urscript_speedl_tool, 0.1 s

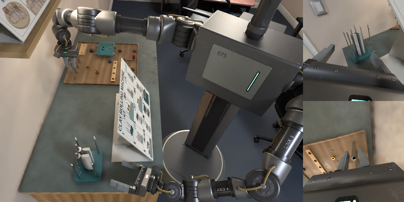R -403 805 906, 0 100 0, -100 0 -2, 27. L -69 799 297, -95 0 30, 26 50 83, 110. Base. Camera 920, 5 77 64, 100 -7 0

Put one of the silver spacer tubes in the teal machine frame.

speedl(in_tool([0.000, 0.000, 0.000, 0.00, 0.00, 0.00]), a=5) # right
rq_move(191) # right
speedl(in_tool([0.000, 0.000, 0.000, 0.00, 0.00, 0.00]), a=5) # left
rq_move(0) # left
set_base([0.000, 0.000, 0.00])
